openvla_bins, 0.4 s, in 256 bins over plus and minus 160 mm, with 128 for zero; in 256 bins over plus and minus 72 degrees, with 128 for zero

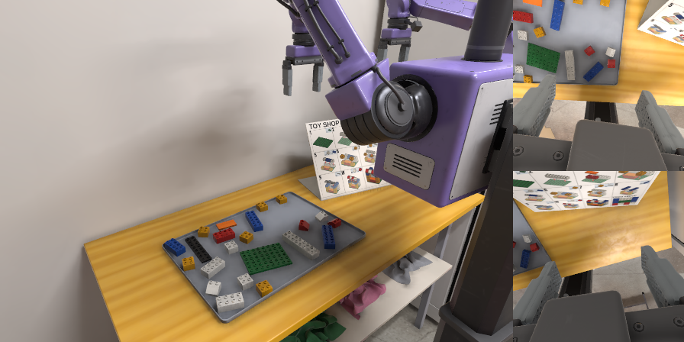R 473 -366 1143, 2 90 43, 88 -22 42, 94. L 136 -243 966, 2 90 43, 88 -21 42, 94. Base. Camera 640, -2 -90 -43

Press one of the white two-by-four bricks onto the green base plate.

128 128 128 128 128 128 255 126 136 131 128 134 127 255 128 128 128
